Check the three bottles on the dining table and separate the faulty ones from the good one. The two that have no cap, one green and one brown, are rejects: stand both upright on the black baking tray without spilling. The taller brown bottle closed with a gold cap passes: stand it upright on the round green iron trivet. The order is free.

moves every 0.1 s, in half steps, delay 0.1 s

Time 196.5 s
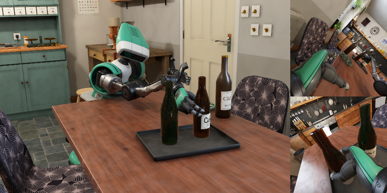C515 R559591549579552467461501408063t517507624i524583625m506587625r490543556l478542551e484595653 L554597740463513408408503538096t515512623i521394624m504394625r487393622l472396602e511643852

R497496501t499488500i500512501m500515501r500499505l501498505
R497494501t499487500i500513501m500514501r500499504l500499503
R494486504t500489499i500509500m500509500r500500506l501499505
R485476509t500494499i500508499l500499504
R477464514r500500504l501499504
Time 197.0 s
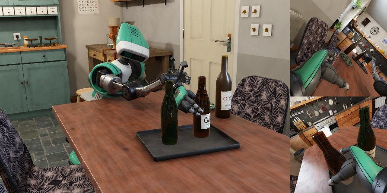C515 R559589549579552467461501408096t515490624i524602626m506605626r490541562l478540555e484595653 L554597740463513408408504538096t515512623i521394624m504394625r487393622l472396602e511643852

R473450517502500501500l500500502
R485430520506498507500
R493418525509496515500
R475428537511494520500
R450450546511494520500
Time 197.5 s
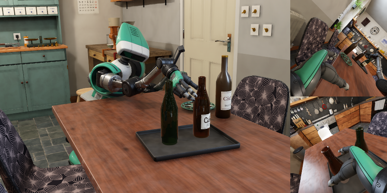C515 R554574554577557470463502407096t515488623i524605624m506607625r490541566l479539559e485589653 L554597740463513408408504538096t515512623i521394624m504394625r487393622l472396602e511643852

R438474543511496516500
R441490536509498510500
R453498528506498507500
R465498520504498506500
R481500509
